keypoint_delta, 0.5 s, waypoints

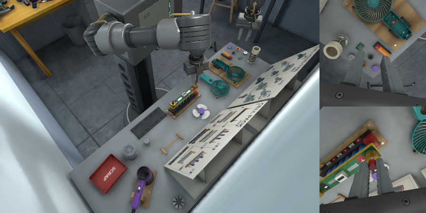R 133 805 639, 5 98 -16, 95 0 31, 13. L 391 721 848, 0 100 0, -95 0 32, 28. Base. Camera 924, -5 85 52, 100 6 0

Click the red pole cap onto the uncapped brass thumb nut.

R500504500511500503488500496 L500500500 B500500500
